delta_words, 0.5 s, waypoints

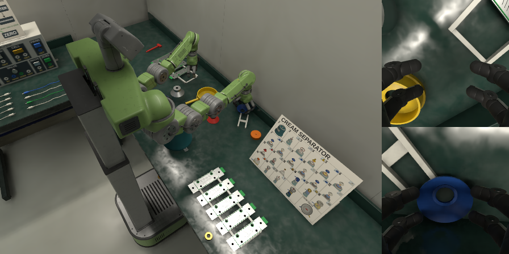R 300 1110 1073, 7 100 7, -65 -1 76, 61, tips 19 -38 139, 18 38 139, -18 38 139, -18 -38 139. L -12 1039 1333, 0 100 0, 14 0 99, 57, tips 19 37 137, 18 -37 137, -18 -37 137, -18 36 137. Base. Camera 1919, -2 77 64, 100 2 0

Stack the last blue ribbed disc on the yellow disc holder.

R down 4 tipaway 0 close 6t500504495i500495493m500495493r500505493 L up 1 tipaway 0 open 1t500500500i500500500m500500500r500500500 B500500500
